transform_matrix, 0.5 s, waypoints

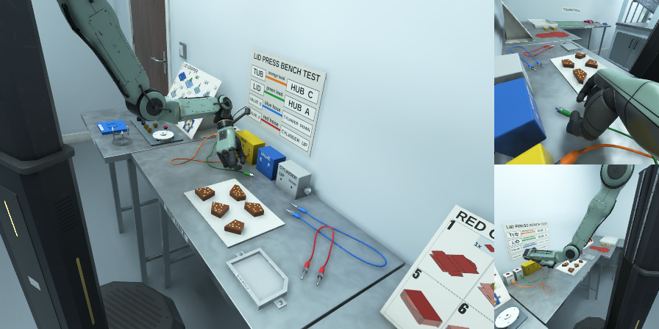R 486 -282 35, 12 -50 -86, -97 -23 0, 12, tips 22 34 129, 23 79 131, 7 52 89, -14 48 80. Base. Camera -461 -766 641, 79 38 -49, 48 -88 8
matrix: 0.193 -0.974 0.119 0.486 -0.835 -0.226 -0.501 -0.282 0.515 -0.002 -0.857 0.035; gripper: 0.012; thumb: 0.022 0.034 0.129; index: 0.023 0.079 0.131; middle: 0.007 0.052 0.089; ring: -0.014 0.048 0.080
base: 0.000 0.000 0.000

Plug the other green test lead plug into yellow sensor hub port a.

matrix: 0.175 -0.979 0.106 0.492 -0.839 -0.204 -0.504 -0.310 0.515 -0.001 -0.857 -0.004
base: 0.000 0.000 -0.001
